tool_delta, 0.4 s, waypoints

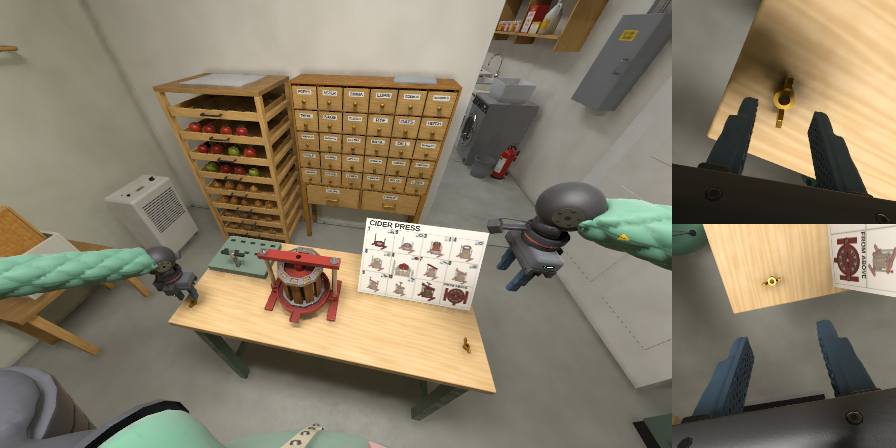R 412 451 316, 0 100 0, 17 0 99, 50. L -544 749 436, 0 100 0, 100 0 6, 40. Camera 804, 0 67 74, 100 0 0

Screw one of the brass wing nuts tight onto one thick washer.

R500500500500500500500 L500501540
